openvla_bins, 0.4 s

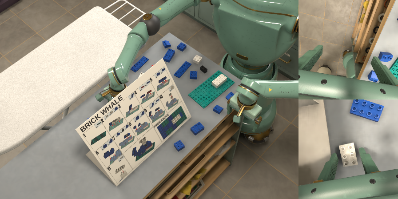R -142 59 1554, -11 73 67, -77 -49 41, 48. L 362 79 1430, 9 55 83, -71 -55 44, 110. Base. Camera 2179, -8 -55 -83

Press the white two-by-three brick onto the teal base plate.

129 128 129 128 127 129 48 128 128 128 128 128 128 255 128 128 128
